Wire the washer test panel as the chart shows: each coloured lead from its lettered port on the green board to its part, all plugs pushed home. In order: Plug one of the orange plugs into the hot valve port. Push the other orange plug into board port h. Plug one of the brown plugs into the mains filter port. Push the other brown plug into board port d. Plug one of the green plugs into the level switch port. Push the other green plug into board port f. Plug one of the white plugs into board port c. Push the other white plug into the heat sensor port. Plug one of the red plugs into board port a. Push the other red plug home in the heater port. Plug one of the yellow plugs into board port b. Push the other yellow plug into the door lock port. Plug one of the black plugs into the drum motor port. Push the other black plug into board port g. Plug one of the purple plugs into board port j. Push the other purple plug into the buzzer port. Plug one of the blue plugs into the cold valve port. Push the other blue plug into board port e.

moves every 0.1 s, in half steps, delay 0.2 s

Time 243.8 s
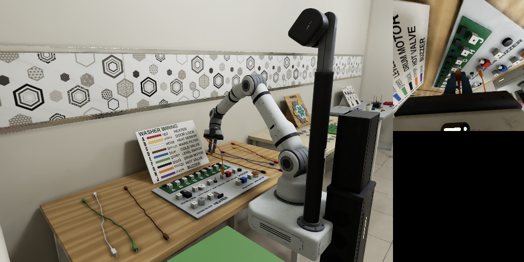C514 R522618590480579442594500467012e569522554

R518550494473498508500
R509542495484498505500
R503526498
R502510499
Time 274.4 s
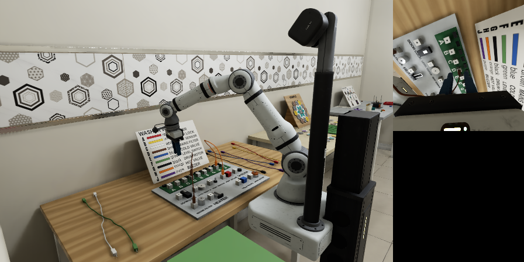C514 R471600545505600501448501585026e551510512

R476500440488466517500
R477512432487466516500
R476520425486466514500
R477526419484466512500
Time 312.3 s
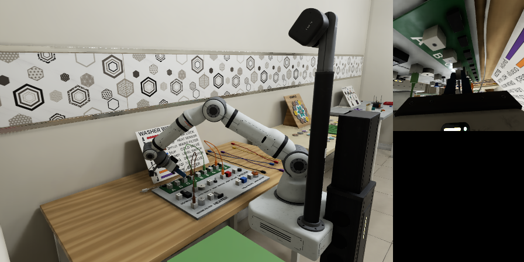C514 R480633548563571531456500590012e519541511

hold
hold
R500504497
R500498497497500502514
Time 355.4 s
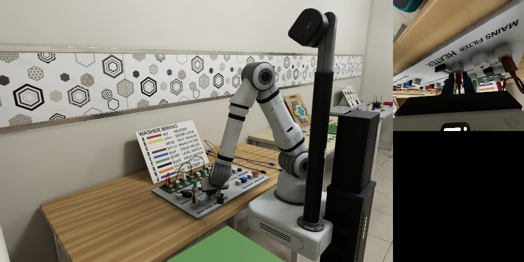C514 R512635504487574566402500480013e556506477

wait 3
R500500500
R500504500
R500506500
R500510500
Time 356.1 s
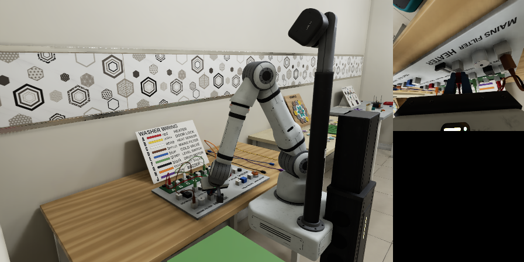C514 R512634504487574566402500480012e556506477

R500512500
R500514500
R500516500
R500514500
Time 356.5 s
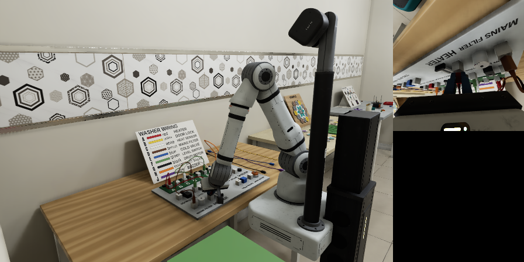C514 R512635504487573567402500480012e555507476

R500500500500500500500
R500500500497500500500
hold
hold
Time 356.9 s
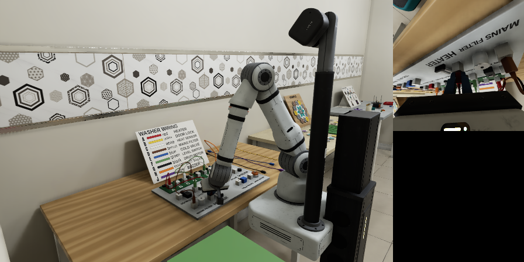C514 R512635504487573567402500480012e555506476

hold
hold
R500500500500500500514
R500500500500500500508
hold
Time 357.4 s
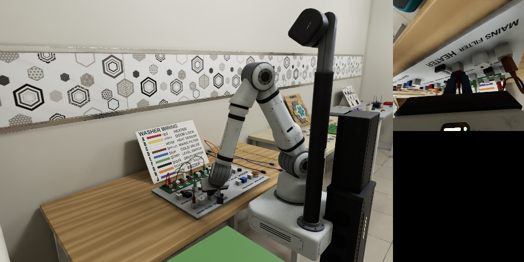C514 R512635504487574566402500480012e555506476

hold
hold
R501494502
R501488502
R500490500
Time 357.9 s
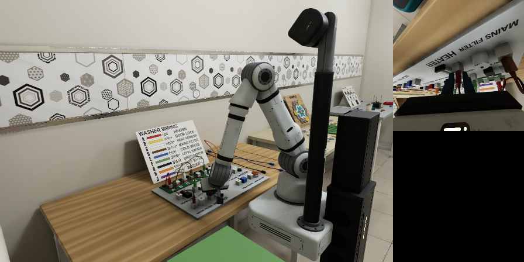C514 R512635504487574566402500480020e556506476

hold
R500500500
R502500499500500500480
hold
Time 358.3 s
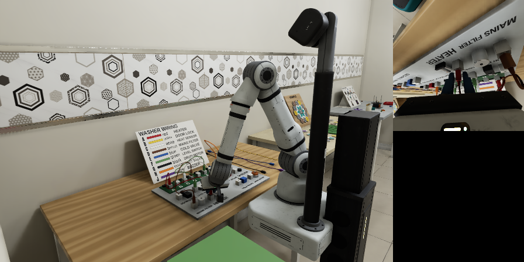C514 R512634504487574566402500480020e557505477

R500500500
hold
hold
hold
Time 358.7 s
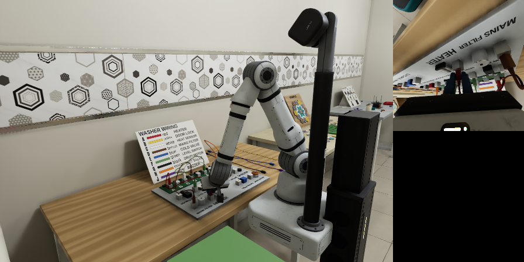C514 R512634503487574566402500480012e557505477

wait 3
R501504502
R501506502
R501510502
R501512502
R501512502
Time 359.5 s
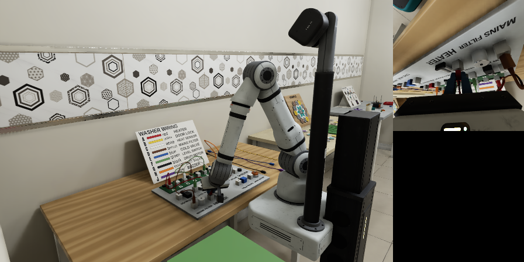C514 R512634503486574566402500480012e557506476

R501514502
R501516502
R498500501500500500500
R498500501499500498500
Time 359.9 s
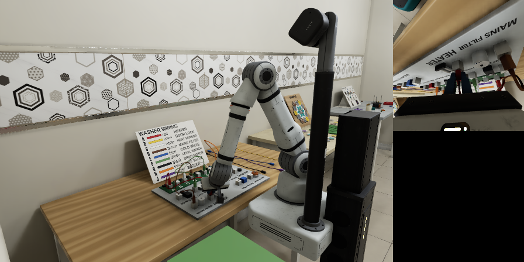C514 R512634503486573567402500480012e556506476

hold
hold
hold
hold
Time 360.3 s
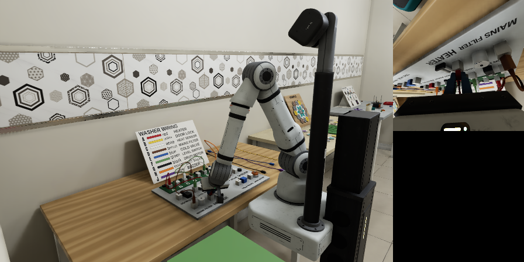C514 R512634503487573567402500480012e556506476

R501500502498500501500
hold
R501502502499500498515
R501502502500500497514
hold
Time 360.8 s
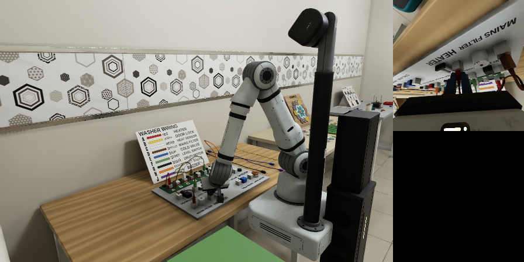C514 R512634504487574566402500480012e557506477

R500500500
hold
hold
hold
R503464488497496500500
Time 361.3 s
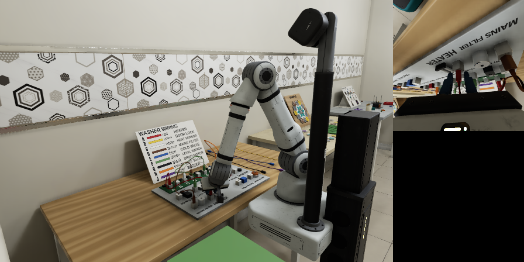C514 R512634504487574566402501480026e556506477

R507428477495492497500
R513406477492486493500
R514404486493484491500
R518398494491482492500
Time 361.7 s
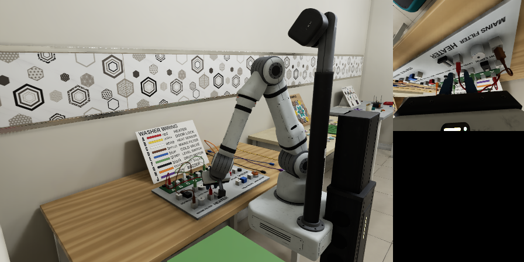C514 R514620500485577562404503473026e571499480

R527392502488482491500
R538396516489482489500
R549410533486482483500
R564442552487488474500
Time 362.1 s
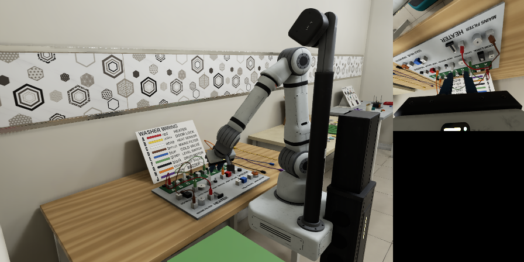C514 R521598501483583553409507460026e599494490

R575474566487494467500
R577504572486500463500
R578520573485502461500
R578528576480504465500
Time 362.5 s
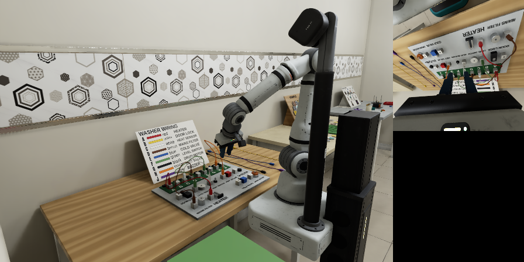C514 R536594515501590543414522455026e617495492

R578532579476506470500
R578534579474508477500
R579536578475508481500
R579534575476506486500
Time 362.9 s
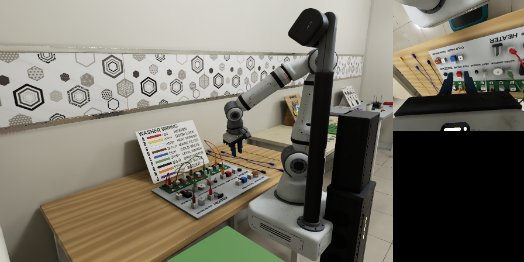C514 R552600530520595526417530453026e615495487

R579532575474506487500
R579534575472504487500
R578536576472500487500
R578538576470498488500
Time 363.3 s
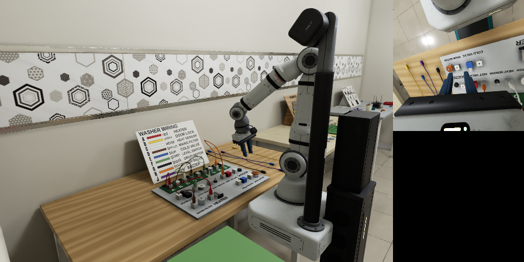C514 R566605544527596508417528451026e605494488

R579538575470502488500
R581540574470502488500
R582538575471500490500
R582536575471498490500
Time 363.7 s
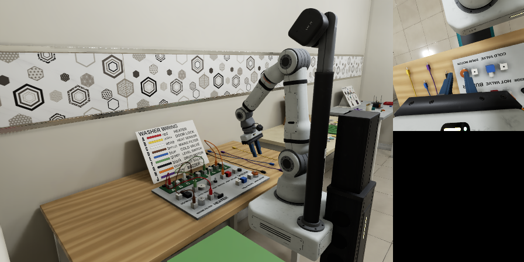C514 R582613559534593487419522446026e594495506

R582534575470498491500
R582536575470498491500
R584536577471498492500
R581536576473496491500
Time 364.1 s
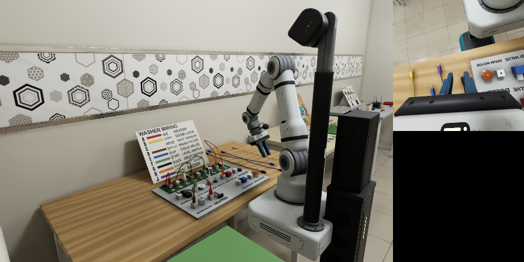C514 R601620576539585465420512441026e592502530

R578534576473494491500
R577534575473494488500
R578534576473496488500
R580536579474496487500
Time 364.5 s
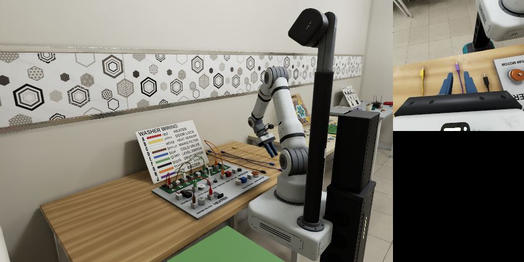C514 R617626592545575450423504437026e596515553

R583538580476496486500
R584538577476496483500
R577536569478496482500
R550524544487496487500
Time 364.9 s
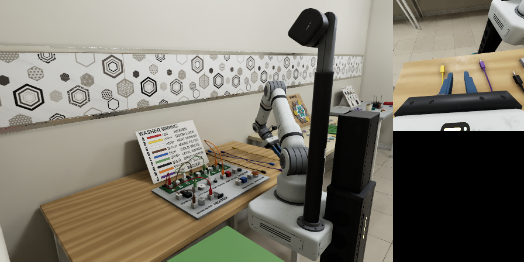C514 R631632606550563440424500435026e602534572

R521512517
hold
hold
hold
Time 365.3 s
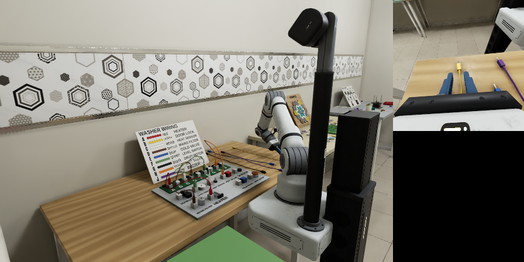C514 R638635612554556438425500434026e604542577

hold
R513512484499498498500
R526522469499496498500
R530524464
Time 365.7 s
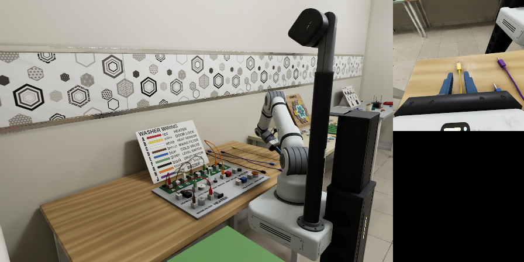C514 R639637610556556438425501433026e604542577

R525520467503498500500
R520520474
R515518480500498500500
R509516488
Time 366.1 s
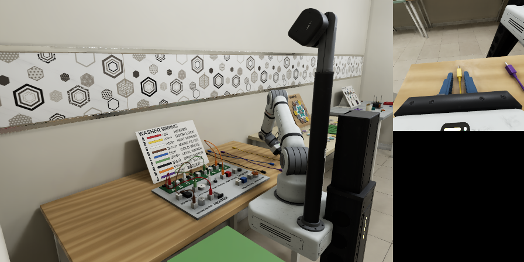C514 R645641603556556439426501432026e607541576

R505512493
R503506498
hold
R502504499500500500474
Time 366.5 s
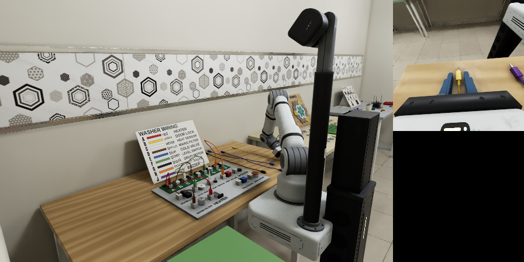C514 R645643602557556440427501432026e608541576

hold
hold
hold
hold
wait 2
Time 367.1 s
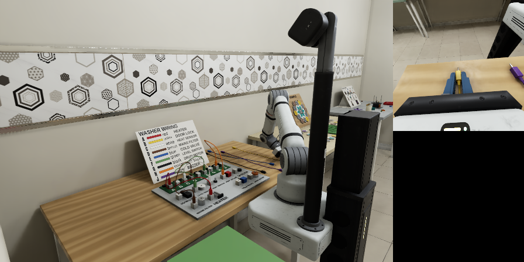C514 R645643602557556440427501432012e608541576

hold
R493478501502502503500
R481448502506502508500
R467422506512502509500
R455414510514502512500
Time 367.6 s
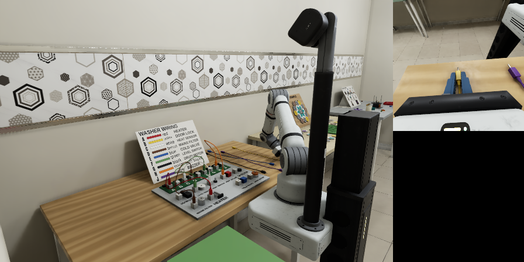C514 R643636603555559441426501433012e607537574

R447410517516502513500
R442408517518502514500
R438406516520502515500
R438404516520502515500
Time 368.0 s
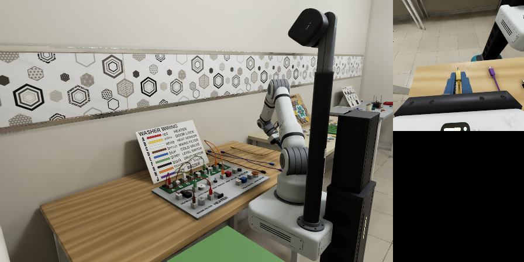C514 R632617606548571449425503434012e603523562

R438404516522502515500
R440408514522504515500
R439408513524504517500
R442412513521502517500
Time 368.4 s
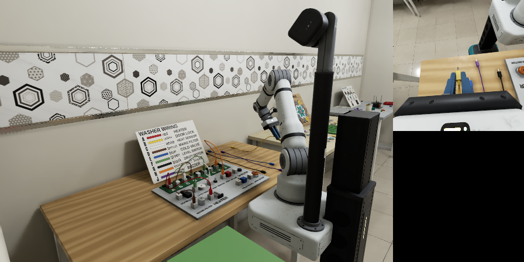C514 R619598609539583460424505435012e600512549

R462442510514500512500
R485478504
hold
hold
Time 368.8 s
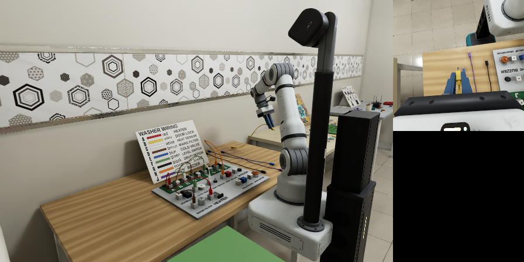C514 R612588610533589468423505436012e599507542

hold
hold
hold
R503502500
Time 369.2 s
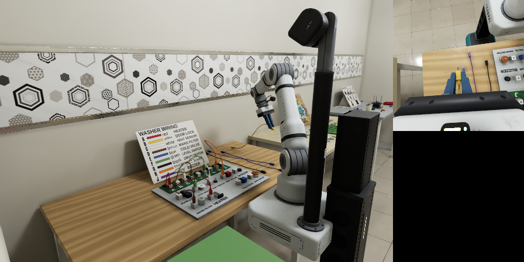C514 R612588610533589467423505436012e599507542

hold
hold
hold
R474462505511500507500
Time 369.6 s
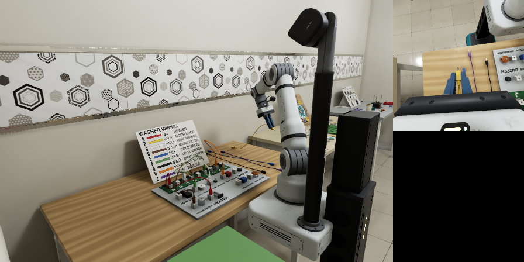C514 R612588610533589467423505436012e599507542

R449424512520502512500
R435402511525502516500
R435406511525502519500
R437408514525500519500
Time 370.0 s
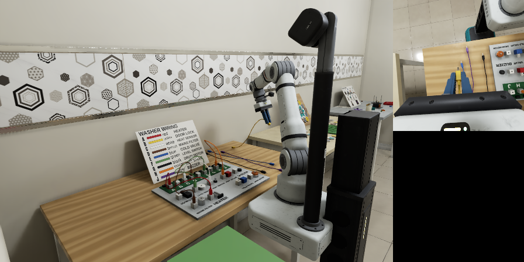C514 R604576612526594478422507437012e598504535

R440406514524500517500
R440406517525502516500
R440408517525502516500
R436408512525502516500
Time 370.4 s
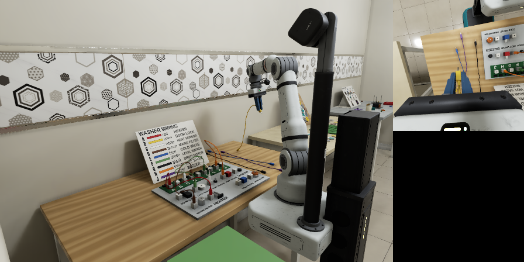C514 R589554616513599497421509440012e596500527

R435408505525502516500
R436408487525502516500
R442410465522502515500
R448414444521504514500
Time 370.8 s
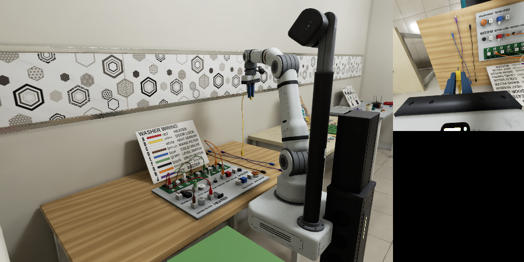C514 R576535615502599515419510442012e595498520

R451422432518504514500
R455428426517504512500
R455428423517502512500
R455428423516502513500
